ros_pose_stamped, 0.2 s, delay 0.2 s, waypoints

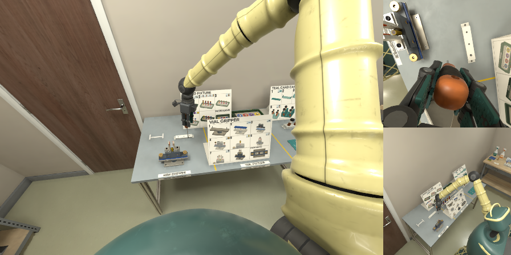R 718 -144 240, 1 1 -100, 79 -61 0, 30. Camera 131 -21 750, 71 -18 -68, -24 -97 0
pose: {position: {x: 0.7179, y: -0.1437, z: 0.2404}, orientation: {x: -0.897, y: -0.443, z: -0.004, w: 0.001}}
gripper: {position: 0.0299}

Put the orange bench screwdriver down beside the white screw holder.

pose: {position: {x: 0.7265, y: -0.1558, z: 0.1787}, orientation: {x: -0.756, y: -0.655, z: -0.005, w: 0.001}}
gripper: {position: 0.0212}
